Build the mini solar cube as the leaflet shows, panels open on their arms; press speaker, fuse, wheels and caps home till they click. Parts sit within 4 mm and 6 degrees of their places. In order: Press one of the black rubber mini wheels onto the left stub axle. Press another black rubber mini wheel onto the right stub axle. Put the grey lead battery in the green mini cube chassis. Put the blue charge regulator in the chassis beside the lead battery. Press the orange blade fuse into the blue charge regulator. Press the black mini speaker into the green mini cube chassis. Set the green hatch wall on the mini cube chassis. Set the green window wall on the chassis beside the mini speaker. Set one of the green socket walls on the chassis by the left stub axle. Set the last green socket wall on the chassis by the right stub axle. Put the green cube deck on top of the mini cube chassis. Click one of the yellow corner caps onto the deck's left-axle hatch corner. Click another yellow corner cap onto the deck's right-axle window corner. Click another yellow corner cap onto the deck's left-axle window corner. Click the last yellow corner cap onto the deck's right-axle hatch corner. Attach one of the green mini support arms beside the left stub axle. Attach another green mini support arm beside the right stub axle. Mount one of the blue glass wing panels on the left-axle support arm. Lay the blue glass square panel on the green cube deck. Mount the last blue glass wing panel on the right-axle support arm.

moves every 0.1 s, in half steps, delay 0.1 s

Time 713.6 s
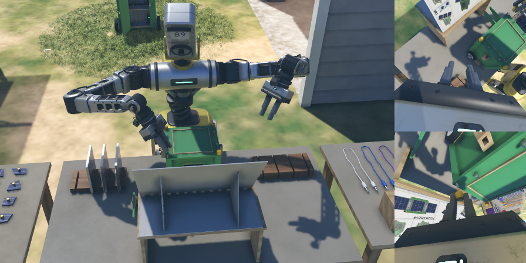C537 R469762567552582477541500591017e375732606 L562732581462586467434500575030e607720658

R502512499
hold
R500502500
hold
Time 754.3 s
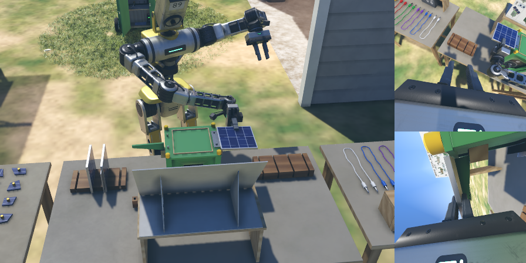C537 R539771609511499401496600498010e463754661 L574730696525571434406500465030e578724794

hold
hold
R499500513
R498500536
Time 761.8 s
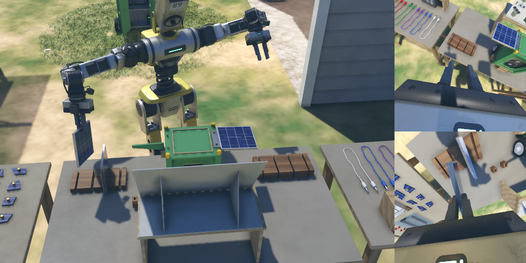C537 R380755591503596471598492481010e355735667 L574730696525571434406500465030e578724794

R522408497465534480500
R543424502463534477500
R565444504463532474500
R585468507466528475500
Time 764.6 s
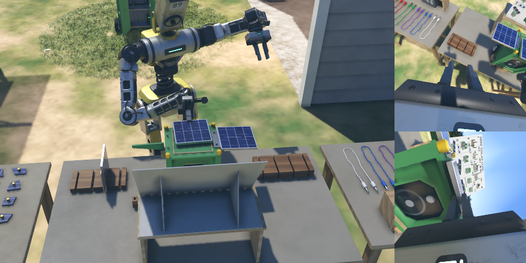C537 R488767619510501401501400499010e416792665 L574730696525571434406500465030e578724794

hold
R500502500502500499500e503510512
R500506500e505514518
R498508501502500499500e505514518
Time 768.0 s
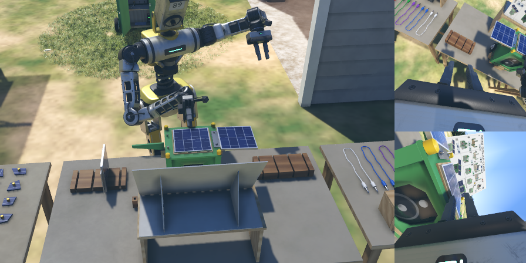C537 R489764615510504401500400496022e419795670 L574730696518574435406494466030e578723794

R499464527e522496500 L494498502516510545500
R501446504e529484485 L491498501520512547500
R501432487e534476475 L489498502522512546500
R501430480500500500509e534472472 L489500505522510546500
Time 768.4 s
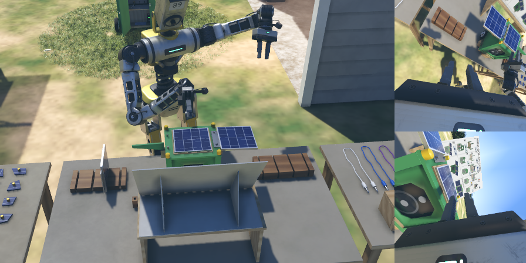C537 R489756622510504401500400496022e424795670 L573730696489582444410468471030e579721789

R500444478e525474476 L488502508523510545500
R500466478 L488504508524510542500
R500484486 L487502506521508534500
L490502507518508526500
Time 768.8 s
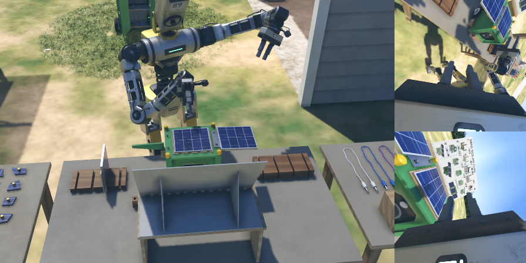C537 R489744617510504401500400496031e429790665 L570730698457581461422444470030e580719782

L493502507514506520500
L495502503509504513500
L498502501506502505500
hold
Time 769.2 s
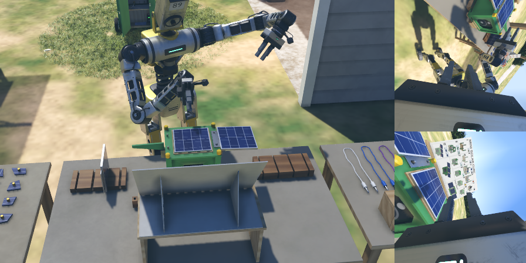C537 R489744617511504401500400496031e429789665 L568730699443577471431436467030e581718777

L500500500500500500500
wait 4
R502502499
hold
hold
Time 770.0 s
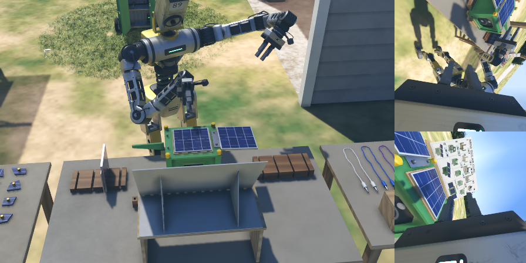C537 R489744617510504401500400496031e429789665 L568730699442577472431436467030e581718777

hold
B500500495
B497500482
R497500499 L499500498 B493500464
B490500449
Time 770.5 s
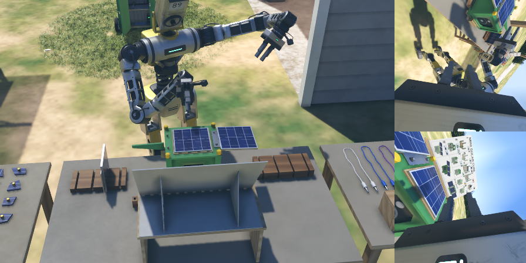C537 R486744616508504400500400496031e427789666 L567731697441577473430436469030e581718774

R494500499500502500500 B488501440
L499500498 B488501440
B490501448
B493500463
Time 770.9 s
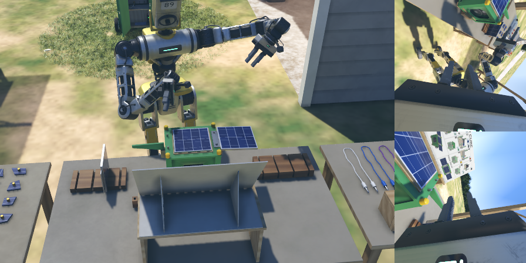C537 R460744617491504401499400496031e411789676 L554730683438577484426436481030e581718757

R503500501 B497500481
B502500491
R504500499 L504502502 B511500486
L502502499 B521499473
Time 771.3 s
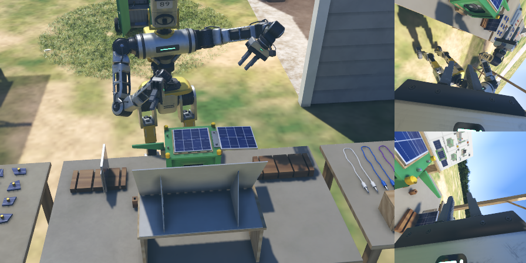C537 R449744619483504401499400496031e404789681 L547730677437577488425436486030e580718748

R498502494 B530499459
R497502495 B537498447
L499500498 B543498438
R497502499 B548497431
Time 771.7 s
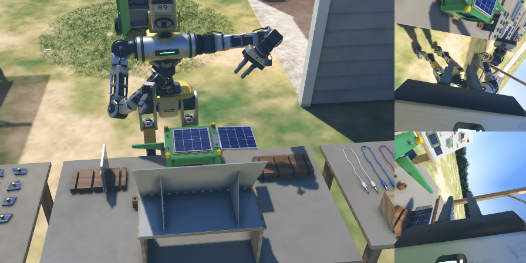C537 R435744608472504404499400496031e398789675 L540731655436577496424436495030e581718723

L498500497 B552497427
B553496425
B552496426
B550496429
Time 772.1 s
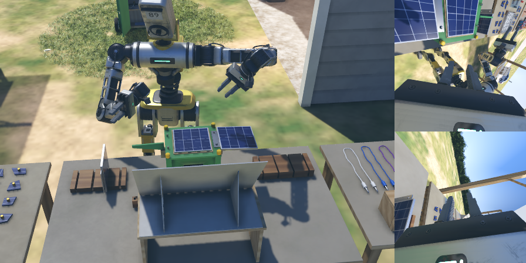C537 R407744593452504412498400497031e385789667 L519731616436577510424436512030e573718674

B546497435
B540498443
B533499453
R502498503 B525499464
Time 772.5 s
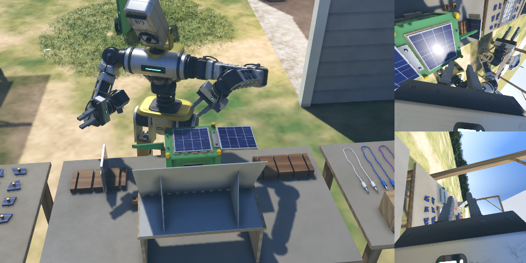C537 R378744585436504424497400497031e371789662 L492731585440577522428436526030e557718631

L502498503 B515499478
R503498501 B506500491
L506498505
hold
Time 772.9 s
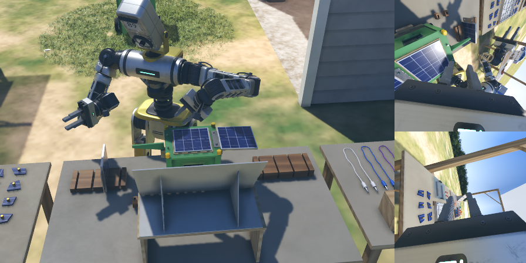C537 R367744584430504429497400497031e366789661 L481731576442577527430436532030e549718616

R502500499
hold
R500500500
L500500500
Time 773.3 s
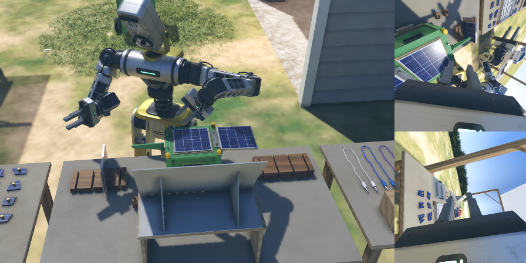C537 R368744584430504429497400497031e367789661 L482730576441577526430436532030e550718617

hold
hold
R493494507506496505500
R485490513511490512500
R474486518516484520500
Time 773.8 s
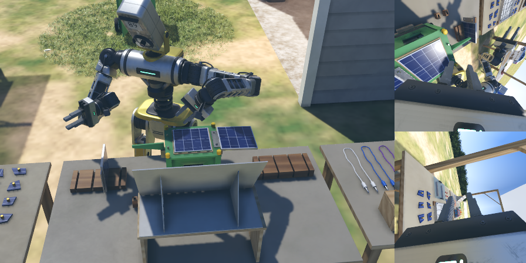C537 R367743585431504428499400496031e366789661 L482730576441577526430436532030e549718617

R467486520520480525500
R459490521523478530500e420480552
R453496520525474536500e406470571
R447504514525472541500e405462591
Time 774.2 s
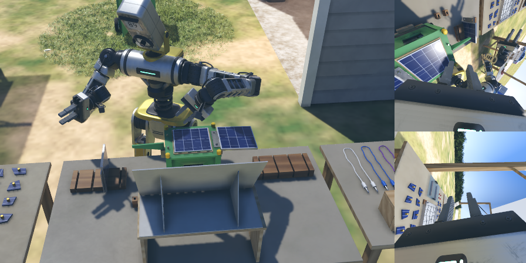C537 R360741589441503419518403483031e352787670 L482730576441577526430436532030e549718617

R441512509524472542500e410452605
R437520504521472541500e418442614
R438528501518474541500e431434612
R438534498515474543500e447428604
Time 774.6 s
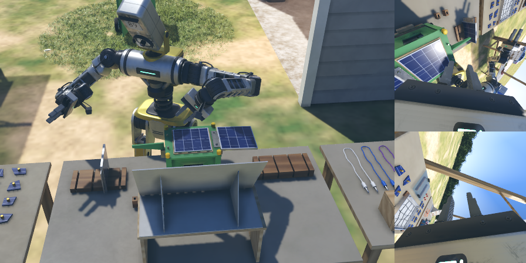C537 R349742591456502410548416474031e333777691 L482730576441577526430436532030e549718617

R441534499513474544500e459424593
R444534507512472543500
R449532513509472545500
R452530518507472546500
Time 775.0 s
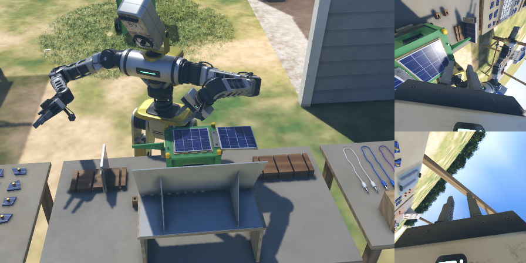C537 R335750591476501403579442480031e323761712 L482730576441577526430436532030e550718617

R455528523505474547500
R464526529502474545500
R472524534501476540500
R475522534502480535500
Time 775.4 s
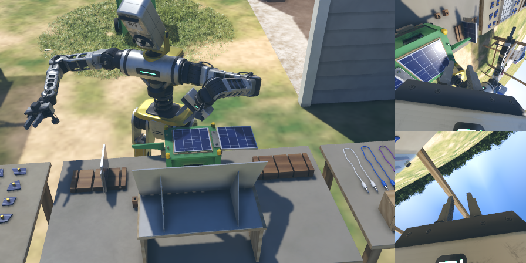C537 R325756596496500400597474496031e323754723 L482730576441577526430436532030e550718617

R480516531499484530500
R487510523497488521500
R491506516497492514500e514530507
R496502508e508516504
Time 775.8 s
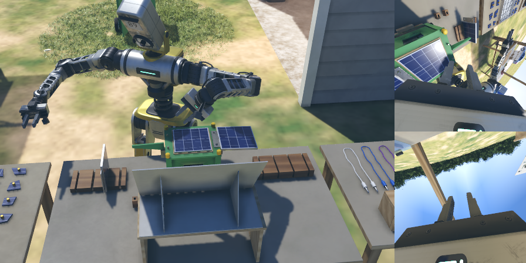C537 R321760603509500400600496509031e328762729 L482730576441577526430436532030e550718617

R498500504499500503500e504506502
hold
hold
hold
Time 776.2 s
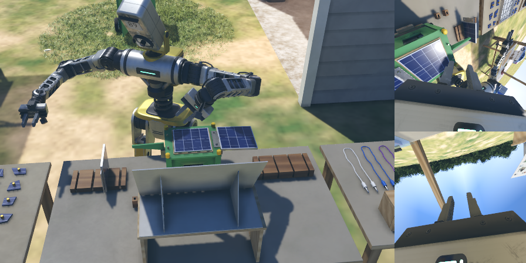C537 R320760604510500401599500510031e329764729 L482730576441577526430436532030e549718617

hold
R528506505
R558512514
R585520522
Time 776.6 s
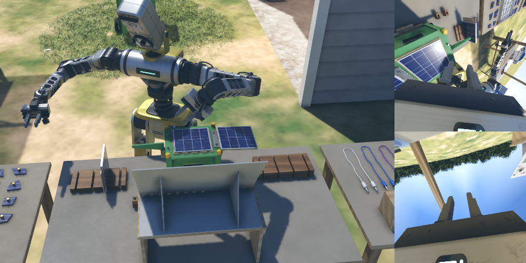C537 R324762605510500401599500510031e329764730 L482730576441577526430436532030e550718617

R603528527
R611538531
R611546531
R607556533e529534521
